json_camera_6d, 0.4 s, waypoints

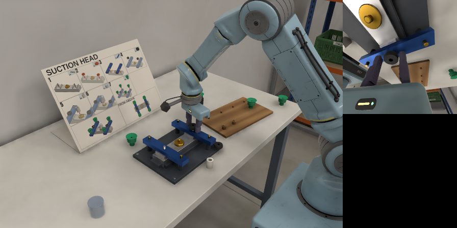R 64 31 1083, 0 85 53, -57 -44 70, 40. Base. Camera 1535, 0 -85 -53
{"arm": {"position": [0.064, 0.031, 1.083], "rotation": [-0.825, 0.299, -0.480, -0.565, -0.439, 0.698], "gripper": 0.040}, "base": [0.000, 0.000, 0.000]}

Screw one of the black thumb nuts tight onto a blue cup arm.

{"arm": {"position": [0.055, 0.037, 1.071], "rotation": [-0.014, 0.530, -0.848, -1.000, -0.004, 0.014], "gripper": 0.040}, "base": [0.000, 0.000, 0.000]}
